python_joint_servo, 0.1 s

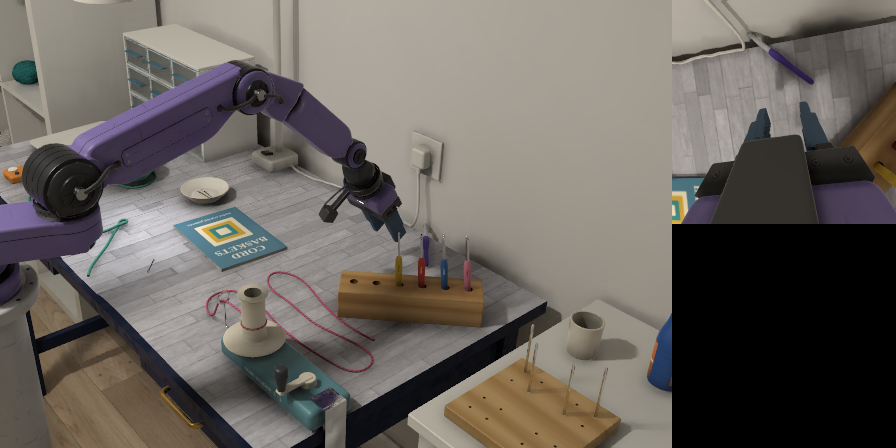R joints 21 -24 73 60 -1 17 1, 734 -23 82, 50 2 -86, 3 -100 0, 44. Camera -197 -964 813, 57 67 -48, 77 -64 2
arm.servo_j([0.375, -0.419, 1.270, 1.045, -0.014, 0.300, 0.021])
arm.gripper.move(0.044)

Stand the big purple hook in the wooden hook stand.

arm.servo_j([0.381, -0.421, 1.284, 1.028, -0.005, 0.287, 0.005])
